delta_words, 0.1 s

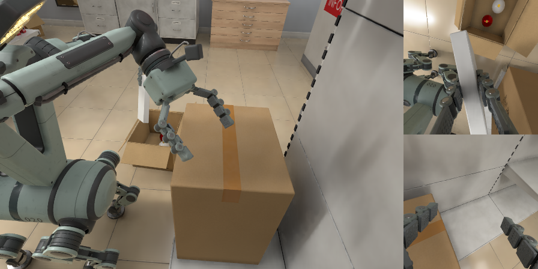R 28 286 317, 59 64 -49, -64 0 -77, 116. L -263 517 993, -18 95 -25, 91 26 32, 24. Camera 1139, 2 65 76, 100 -3 0

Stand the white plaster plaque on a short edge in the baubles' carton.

R right 0 L left 19 down 15 away 52 tipaway 7 cw 8 tipright 2 close 24
